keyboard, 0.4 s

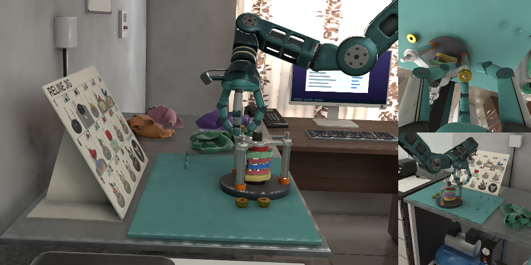R 106 255 1169, 0 100 0, 21 0 98, 45, tips 0 -32 152, 27 15 153, -26 15 152. Base. Camera 400, 1 23 97, 100 -3 0

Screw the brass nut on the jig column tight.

> r1 q8 middle -3 1 1
